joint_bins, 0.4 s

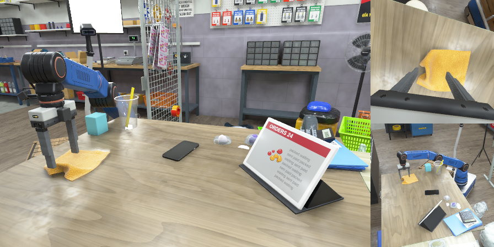R joints 112 52 22 0 106 -74, -79 -940 50, 0 0 -100, 62 79 0, 90. Camera 19 -1707 387, 36 87 -33, 92 -39 -2

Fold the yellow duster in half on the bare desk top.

127 104 166 128 115 182 207
